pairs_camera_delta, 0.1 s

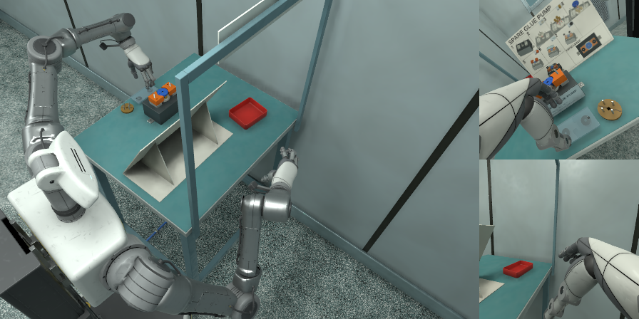R 115 18 1311, -24 -13 96, 64 -77 5, 104, tips 9 -10 133, 25 112 135, 7 113 135, -11 113 131. L -408 -329 1628, -4 60 80, -79 -51 34, 66, tips 12 -10 134, 25 -92 135, 7 -92 135, -11 -43 71. Base. Camera 1220, 5 -60 -80

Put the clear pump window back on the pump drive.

R: position x=+0 y=+0 z=+0 thumb thumb_x=+0 thumb_y=+0 thumb_z=+0 index index_x=+0 index_y=+0 index_z=+0 ring ring_x=+0 ring_y=+0 ring_z=+0 | L: position x=-2 y=+15 z=+22 rotation rx=+0.4 ry=-0.2 rz=+0.1 grip=+1 thumb thumb_x=+0 thumb_y=+1 thumb_z=+0 index index_x=+0 index_y=+0 index_z=+0 middle middle_x=+0 middle_y=-1 middle_z=+0 ring ring_x=+0 ring_y=-1 ring_z=+0 | base forward=+0 left=+0 turn_left=+0.0
